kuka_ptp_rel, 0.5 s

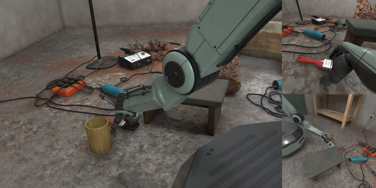R joints -3 31 30 -54 -32 121, 773 -28 18, 48 21 -85, 39 -92 0, 56, tips 20 5 149, 20 107 150, 8 52 89, -13 48 80. Torso joints 16. Camera -53 385 606, 75 -48 -45, -57 -82 -8

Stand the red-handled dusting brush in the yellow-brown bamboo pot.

PTP_REL {A1 0.07, A2 -0.15, A3 0.30, A4 0.21, A5 -0.05, A6 -0.28}
GRIP(43.2)
SET_thumb({thumb_x 1.2, thumb_y 6.4, thumb_z -0.1})
SET_index({index_x 0.1, index_y -10.1, index_z 0.0})
